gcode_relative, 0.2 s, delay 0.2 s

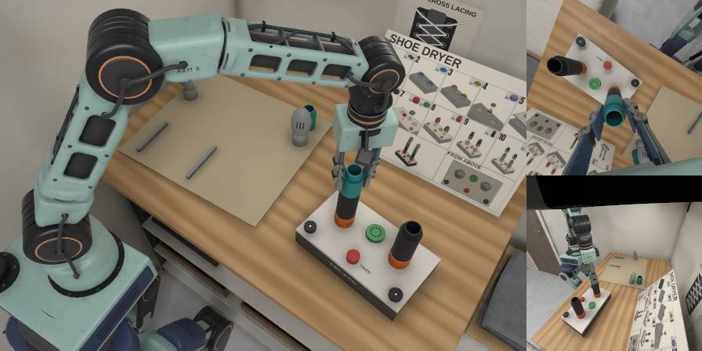R 411 -386 1018, 0 0 -100, -61 79 0, 41. Base. Camera -116 -528 1746, 49 33 -81, 52 -86 -4

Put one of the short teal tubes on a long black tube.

G91 G1 X-0.2 Y0.5 Z-0.3 A0.0 B0.0 C0.0 S52.1
